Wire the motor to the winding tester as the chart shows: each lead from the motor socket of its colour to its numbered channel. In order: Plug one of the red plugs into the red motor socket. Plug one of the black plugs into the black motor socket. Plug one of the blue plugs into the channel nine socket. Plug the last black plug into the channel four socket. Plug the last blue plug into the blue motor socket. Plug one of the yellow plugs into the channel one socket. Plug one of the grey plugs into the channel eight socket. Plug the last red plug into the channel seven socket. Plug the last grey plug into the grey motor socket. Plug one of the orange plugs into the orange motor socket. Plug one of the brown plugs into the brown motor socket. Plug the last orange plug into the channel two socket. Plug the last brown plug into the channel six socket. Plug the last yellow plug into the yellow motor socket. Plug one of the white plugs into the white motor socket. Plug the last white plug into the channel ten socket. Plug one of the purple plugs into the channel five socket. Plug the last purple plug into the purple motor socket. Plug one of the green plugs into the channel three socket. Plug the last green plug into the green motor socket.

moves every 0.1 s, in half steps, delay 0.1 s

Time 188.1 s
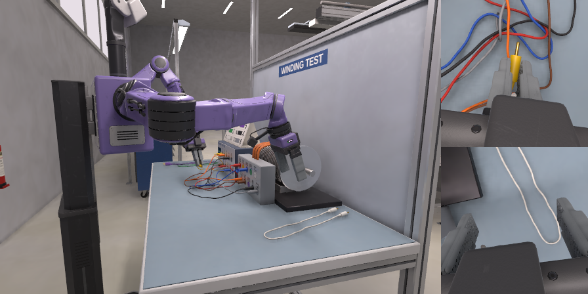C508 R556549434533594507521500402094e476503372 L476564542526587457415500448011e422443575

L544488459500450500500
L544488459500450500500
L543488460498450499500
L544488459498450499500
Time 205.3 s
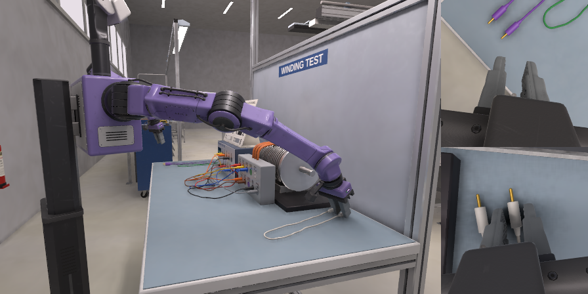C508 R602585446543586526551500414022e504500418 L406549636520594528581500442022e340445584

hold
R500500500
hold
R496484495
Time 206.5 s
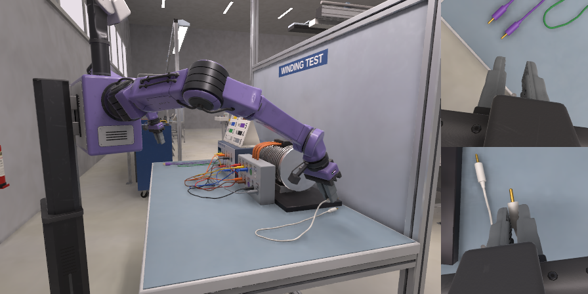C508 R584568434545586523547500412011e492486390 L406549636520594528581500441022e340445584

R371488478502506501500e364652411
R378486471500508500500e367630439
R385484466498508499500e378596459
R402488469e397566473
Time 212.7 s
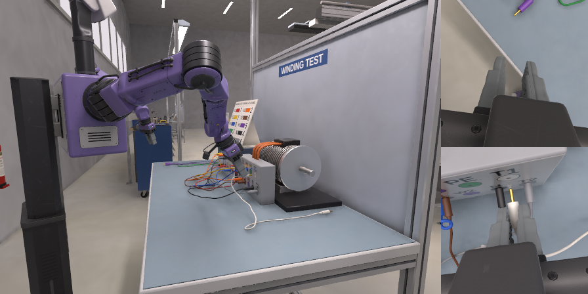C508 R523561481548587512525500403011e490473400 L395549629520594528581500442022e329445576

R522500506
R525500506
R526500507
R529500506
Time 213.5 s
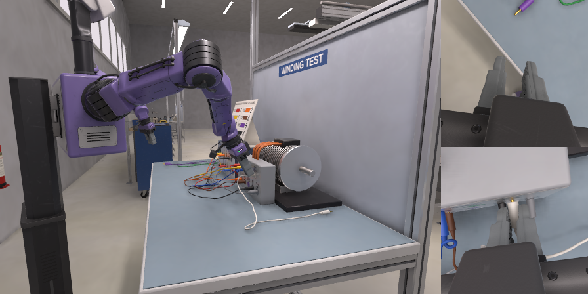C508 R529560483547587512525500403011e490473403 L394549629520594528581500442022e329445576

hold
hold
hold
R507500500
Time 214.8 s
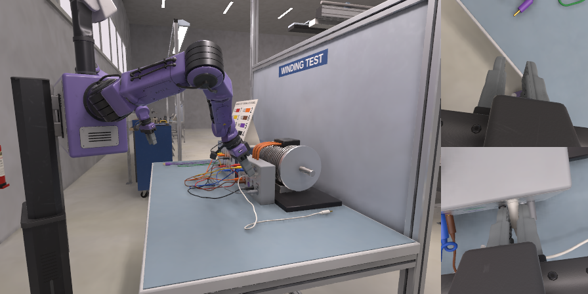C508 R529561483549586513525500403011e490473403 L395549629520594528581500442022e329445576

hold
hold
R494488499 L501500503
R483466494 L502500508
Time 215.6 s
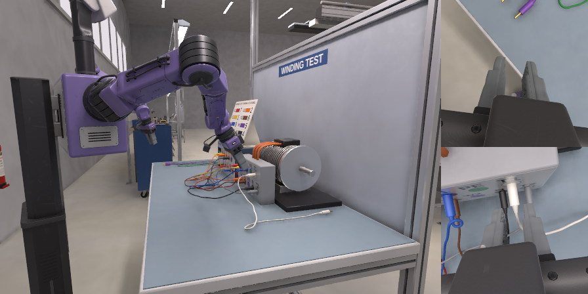C508 R521552480548587512525500403022e488471398 L395549630520594528581500442022e329446577

R424464480
R439474485
R460484490
R478492494
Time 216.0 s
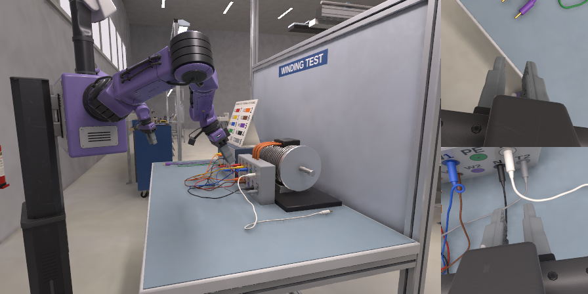C508 R509546477548587513525500403022e485471392 L395549630520594528581500442022e329446577

hold
hold
hold
hold
R496500502
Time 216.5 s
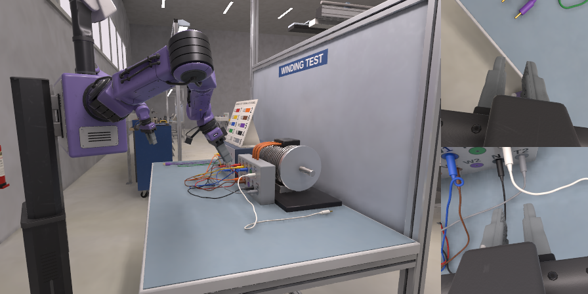C508 R507546477548587512525500403022e484471391 L395549630520594528581500442022e329446577

R491504511502498501500e502486513
R483508520502494504500e502466527
R476510528501492505500e499442544
R474512528501490505500e492420560
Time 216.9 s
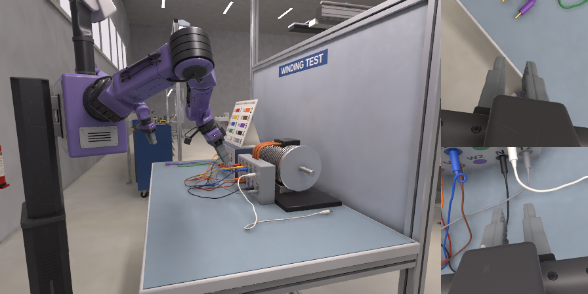C508 R506546479547587514527501404022e484469393 L395549630520594528581500442022e329446577

R475514522500492504500e482404573
R481512512498494503500e466392580
R493508500e452390583
R507502488497502501500e439394582
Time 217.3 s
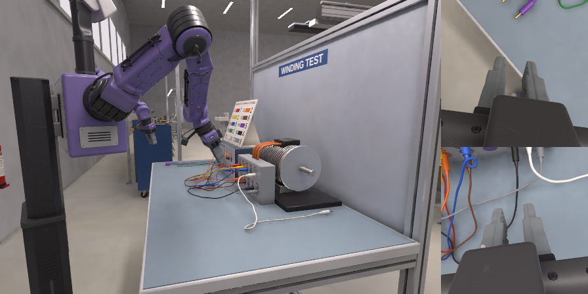C508 R502549482545588515531501405022e482454404 L395549630520594528581500442022e329446577

R518494478499506497500e429402576
R525486473500508496500e427418568
R527482474500510496500e431434557
R524482479500508496500e445452541
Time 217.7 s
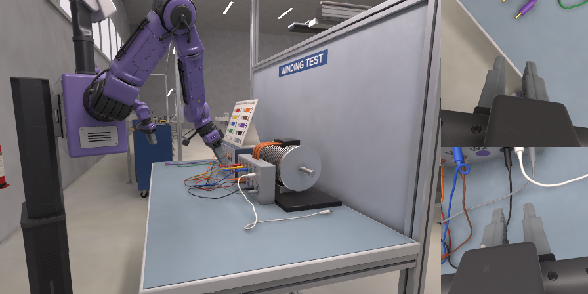C508 R504548479546588514528500404022e471437417 L395549630520594528581500442022e329446577

R517486487e465472528
Re482486515
R505496496500502500500
R501500498
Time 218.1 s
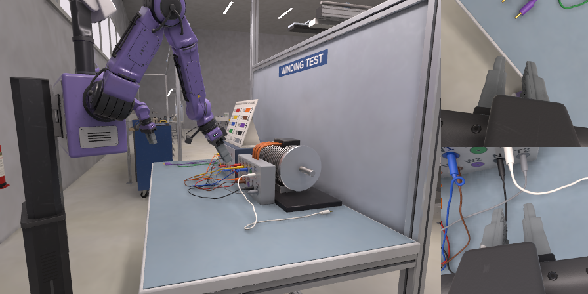C508 R507546477548587512525500403022e464431422 L395549630520594528581500442022e329446577

hold
hold
R500500496
R513500471
R525500438501498498500
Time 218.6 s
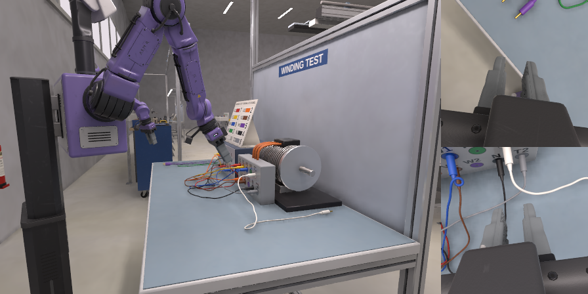C508 R507546477548587512525500403022e464431423 L395549630520594528581500442022e329446577

R539502407
R546502385500496500500e479500427
R551502377e456478483
R552500375e452468525
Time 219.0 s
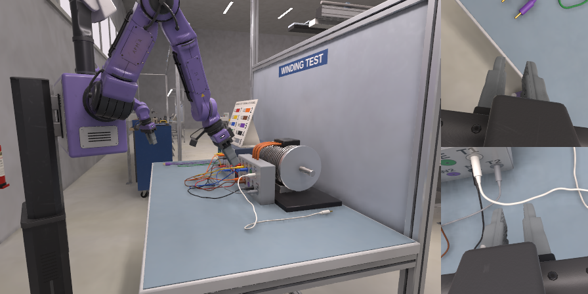C508 R514546462548587514526501404022e462431412 L395548630520594528581500442022e329446577

R556498375498498499500e463474534
R562498381498498499500e487490513
R579508396e519510500
R597518416499496502500
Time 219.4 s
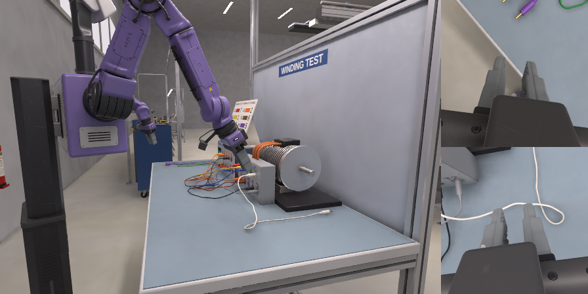C508 R524546442548587514528500404022e456428414 L395549631520594528581500442022e329446577

R615528452
R626532489498496499500
R630534517
R631534530499498497500e586566563
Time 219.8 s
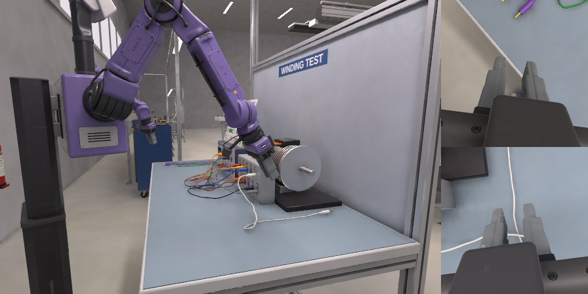C508 R543550434547587515530500405022e466433417 L395548630520594528581500442022e329446577

R629534533501498498500e580574569
R629536533501496498500e574584568
R627542537e569596567
R620550542501496498500
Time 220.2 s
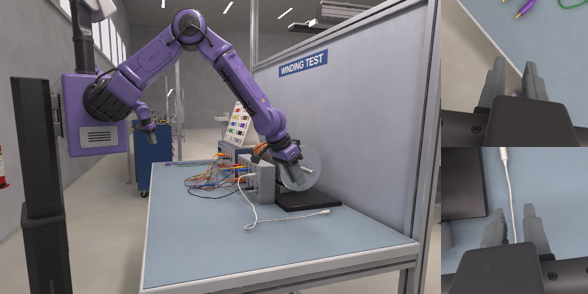C508 R564556439547587515531500405022e480445429 L395549630520594528581500442022e329446577

R594566545
R567580545
R542576535
R528560524
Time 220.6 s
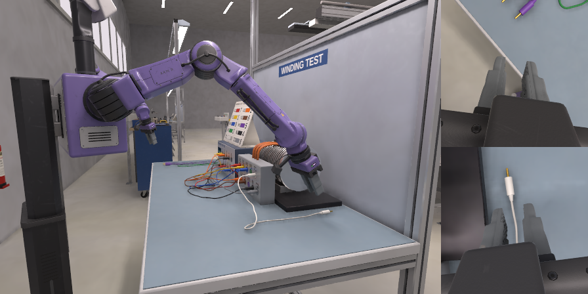C508 R579567446546587516533500406022e490463439 L395549630520594528581500442022e329446577

R518536513
hold
hold
hold
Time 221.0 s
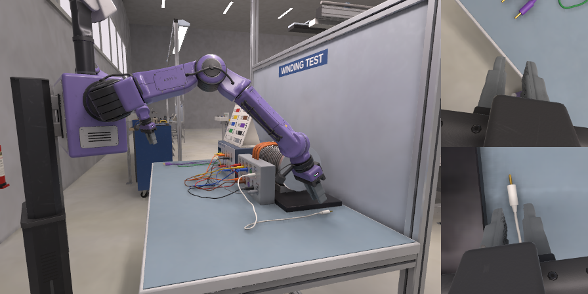C508 R582574448547587516533500406022e492472441 L395549630520594528581500442022e329446577

R499500502
hold
R505510503
R515526507
R523544512500502500500e513558505
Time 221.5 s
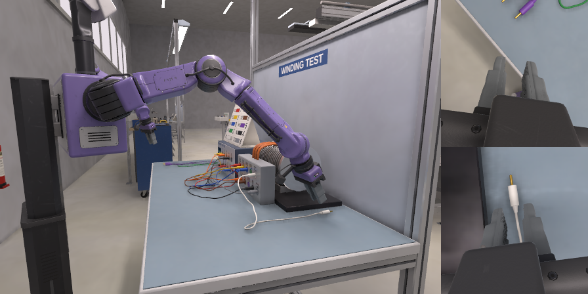C508 R583574448547587516533500406022e492472441 L395549630520594528581500442022e329446577

R529554513
R528552512501504498500
R524542507
R515528507
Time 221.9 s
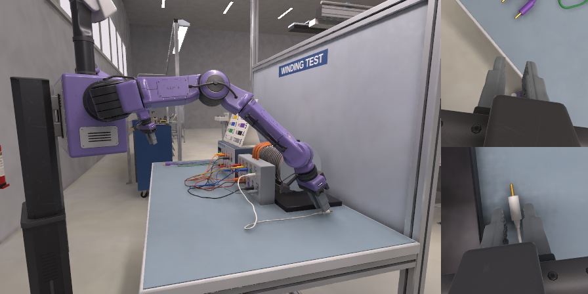C508 R587583450547587516531500405022e494483442 L395549630520594528581500442022e329446577

hold
hold
hold
hold
R501500498500500500478
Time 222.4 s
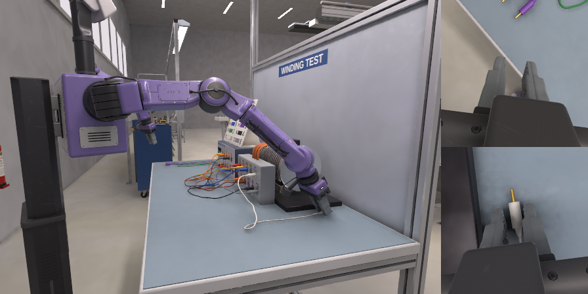C508 R589585451548586516531500405022e495488443 L395549630520594528581500442022e329446577

hold
hold
hold
R498496499
R489470496
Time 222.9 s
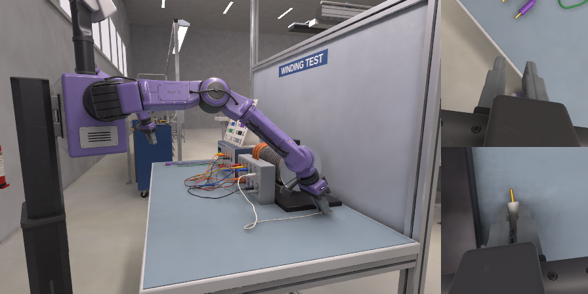C508 R589585451548586516531500405011e495488443 L395549630520594528581500442022e329446577

R480438490
R478400482
R473380475e475384492
R455382466e465376484
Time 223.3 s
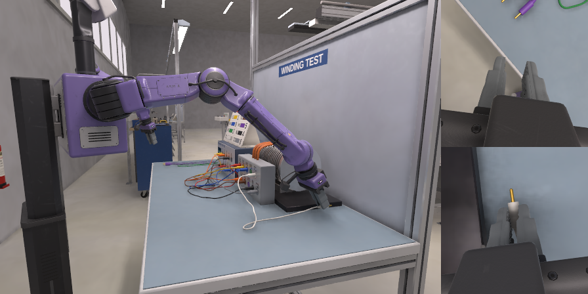C508 R587577449548586516531500405011e494478442 L395549630520594528581500442022e329446577

R430398461499502502500e454370468
R402432457e448376450
R379460457499502502500e446390428
R365484461e445408409
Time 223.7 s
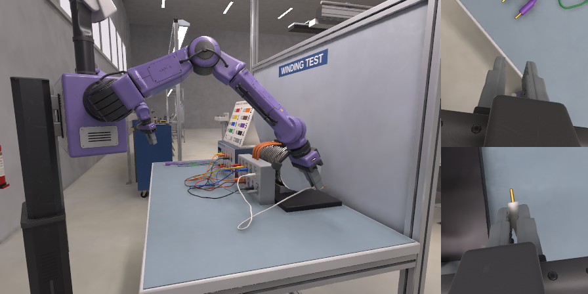C508 R577560443549586516530500405011e487457437 L395549630520594528581500442022e329446577

R358496464
R357500466499502502500
R358502468
R358502480
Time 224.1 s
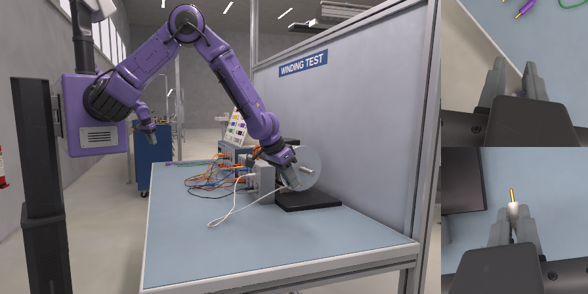C508 R555558437549586515530500404011e478443420 L395549630520594528581500442022e329446577

R358502499e441478404
R372500535e457482444
R390498571e478486487
R415496603499502502500e501488529
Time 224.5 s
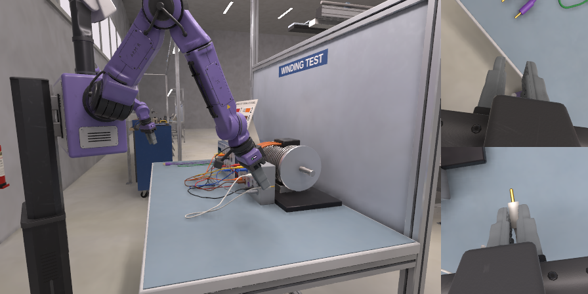C508 R532558435549586515529500404011e468439403 L395548630520594528581500442022e329446577

R434496621e515490560 L501502503
R447496631e522492581
R452496634e519494596
R451496636e514494604
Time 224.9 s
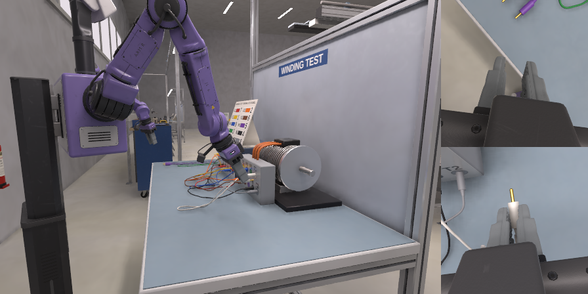C508 R519557454548587513528499404011e470437411 L395549630520594528581500442022e329446577

R451496636503500499500e506496611
R451496636e495496616
R453494637e486498617
R453494637502500501500e478502615
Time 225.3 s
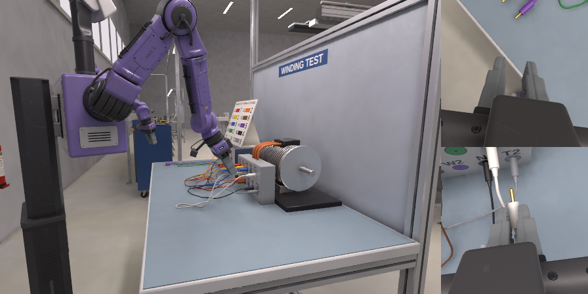C508 R511556476549586513527499404011e471436429 L395549630520594528581500442022e329446577

R453494637e473508607
R451494636502502501500e473514600
R451494636e473520591
R451496636e477526584
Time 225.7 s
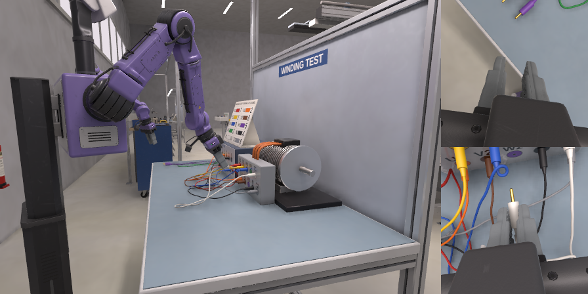C508 R503556499549586513527499404011e466437448 L395549630520594528581500442022e329446577

R451496636e480532579
R452496634e482538576
R452496634500500500500e482542576
R453504633e481552578
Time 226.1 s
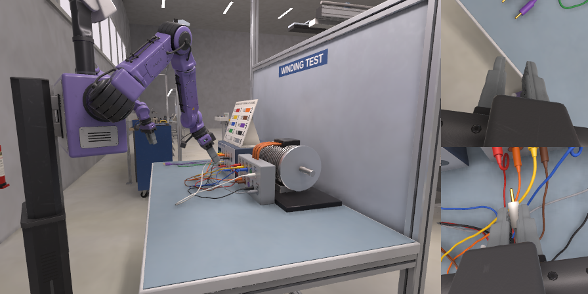C508 R495555521549586513526500403011e463442462 L395549630520594528581500442022e329446577

R455518629e482564580
R466552608502500501500e495582574
R480586579e510598564
R511604548e532606545
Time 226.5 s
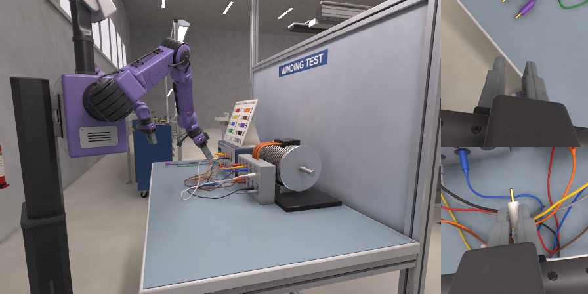C508 R487558543549587512525499403011e460452475 L395549630520594528581500442022e329446577

R539602528e544604524
R568572520e545586506
R584542515e543568495
R584516515501500498500
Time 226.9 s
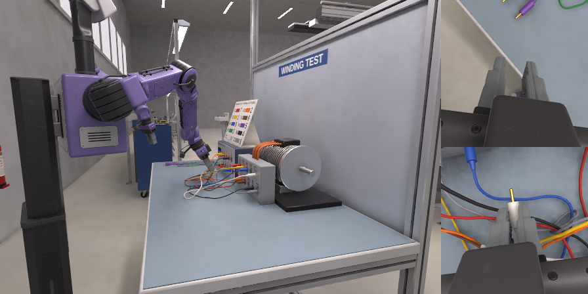C508 R491574550548587512525500403011e466469481 L395549630520594528581500442022e329446577

R570506512
R544502508
hold
hold
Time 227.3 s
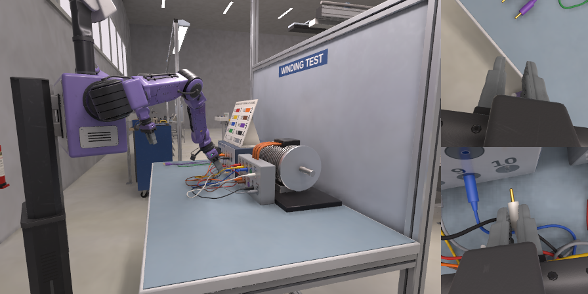C508 R503576552548587512525500403011e470476480 L395549630520594528581500442022e329446577

R503498499
hold
hold
R511500502
R519500504501500503500
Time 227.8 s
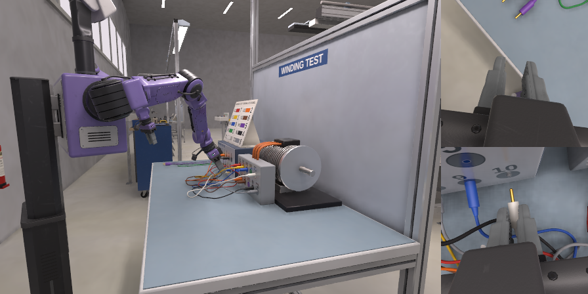C508 R503576553549587512525500403011e470476480 L395549630520594528581500442022e329446577

R525500506
R525500506
R525500506
R525500506
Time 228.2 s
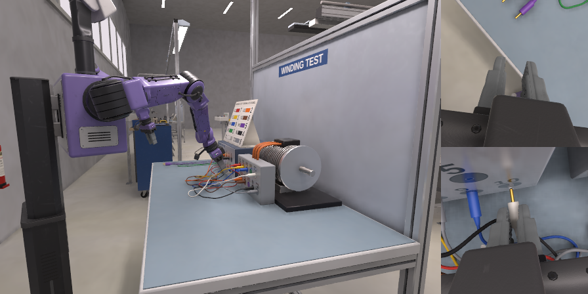C508 R507576553547587513525500403011e472478479 L395549630520594528581500442022e329446577

R529498506
R531502507499500497500
R533502508
R531500507
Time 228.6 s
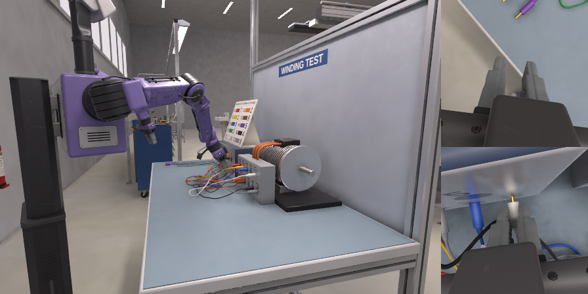C508 R510575554547587512525500403011e472480479 L395549630520594528581500442022e329446577

R529502506
hold
R521500503
hold
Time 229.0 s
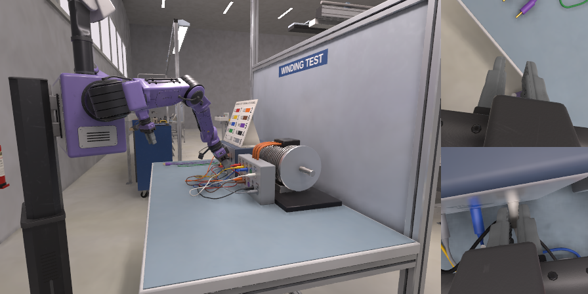C508 R511576555546588512525500403011e472482479 L394548630520594528581500442022e329446577

hold
R509500501
R497502498
R495502497502502497500
hold
R495500497
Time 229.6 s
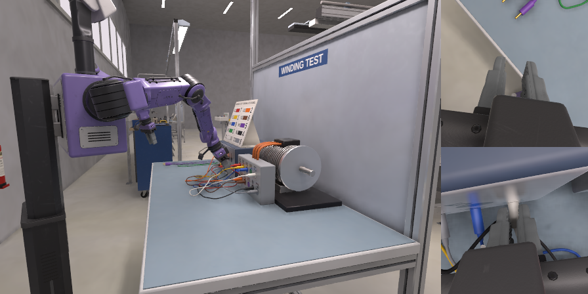C508 R511576555548587513525500403011e472480480 L395549630520594528581500442022e329446577

hold
hold
R495500497499500502511
hold
hold
